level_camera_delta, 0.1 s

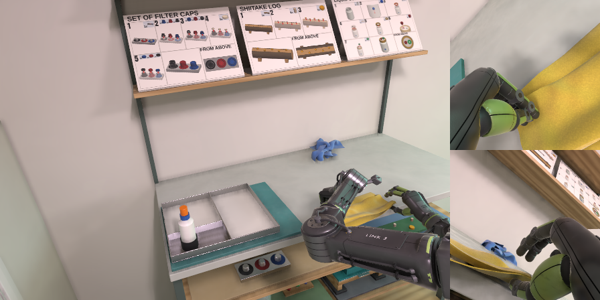R 566 666 897, -26 47 84, -14 -88 45, 31, tips 15 24 124, 24 70 125, 6 70 125, -10 41 66, -21 39 60. L 350 683 884, -1 100 1, 22 1 -98, 0, tips 15 -50 124, 25 -48 125, 5 -48 124, -10 -43 56, -22 -42 51. Base. Camera 699, -4 41 91, 100 9 0

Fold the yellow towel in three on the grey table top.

R498499505500500500501t500500500i500499500m500499500r500500500l500500500 L500502500500500500500t505468482i493516492m499515491r500500500l500500500 B500500500
